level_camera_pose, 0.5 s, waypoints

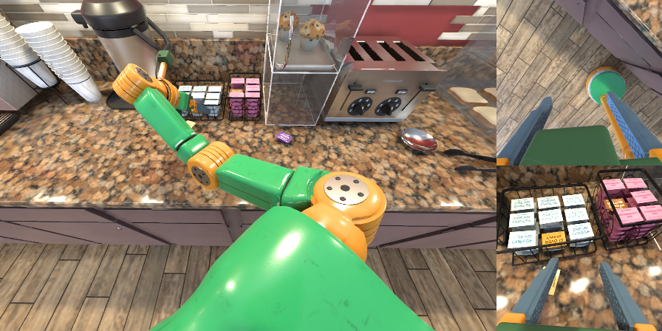R -162 334 442, 19 72 66, 96 0 -28, 60. L -384 251 -39, 0 100 0, 71 0 70, 80. Camera 432, 0 83 56, 100 0 0
R460583361519572566596500472060 L404563240500600500571500570080

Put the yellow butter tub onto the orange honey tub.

R446588364505567574600499493060
